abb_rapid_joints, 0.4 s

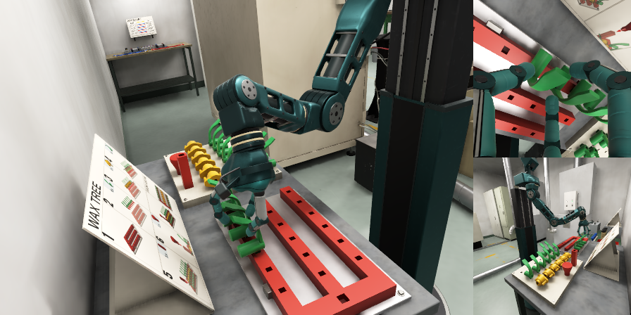R joints -20 33 87 30 -103 108, 547 194 979, 19 -13 -97, 15 -98 15, 48, tips 0 -32 153, 28 16 152, -28 16 152. Torso joints 746. Base. Camera 688 685 1369, -26 -86 -44, -93 34 -13
MoveAbsJ [-19.5,33.3,86.7,29.9,-103.3,108.1], vmax, fine, tool0;
g_MoveTo 47.8;
Set_thumb [0.0,-32.2,152.6];
Set_index [28.0,16.1,152.4];
Set_middle [-27.8,16.0,152.4];
Set_torso [745.6];
Set_base [0.0,0.0,0.0];

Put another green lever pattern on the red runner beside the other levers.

MoveAbsJ [-21.1,31.0,97.7,23.1,-108.9,95.6], vmax, fine, tool0;
g_MoveTo 47.9;
Set_thumb [0.0,-33.0,152.2];
Set_index [28.2,15.9,152.3];
Set_middle [-27.5,16.0,152.4];
